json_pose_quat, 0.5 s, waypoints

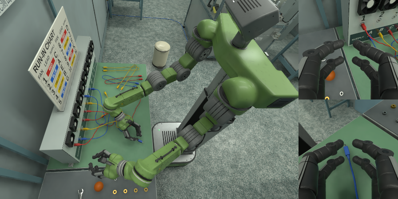R 427 176 53, -61 54 -58, 66 75 0, 15, tips 18 -15 147, 18 15 146, -18 16 147, -18 -16 146. L 619 349 217, 78 -28 -56, -34 -94 0, 15, tips 18 16 146, 18 -16 147, -18 -16 147, -18 16 146. Base. Camera 473 497 941, -13 -55 -82, -99 7 11
{"right": {"position": [0.427, 0.176, 0.053], "rotation": [0.430, -0.314, -0.831, -0.163], "gripper": 0.015, "thumb": [0.018, -0.015, 0.147], "index": [0.018, 0.015, 0.146], "middle": [-0.018, 0.016, 0.147], "ring": [-0.018, -0.016, 0.146]}, "left": {"position": [0.619, 0.349, 0.217], "rotation": [0.082, 0.871, -0.150, 0.461], "gripper": 0.015, "thumb": [0.018, 0.016, 0.146], "index": [0.018, -0.016, 0.147], "middle": [-0.018, -0.016, 0.147], "ring": [-0.018, 0.016, 0.146]}, "base": [0.000, 0.000, 0.000]}

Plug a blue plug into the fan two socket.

{"right": {"position": [0.414, 0.186, 0.026], "rotation": [0.428, -0.297, -0.841, -0.148], "thumb": [0.018, -0.016, 0.147], "index": [0.018, 0.016, 0.147], "ring": [-0.018, -0.016, 0.147]}, "left": {"position": [0.619, 0.348, 0.217], "thumb": [0.018, 0.016, 0.147]}}
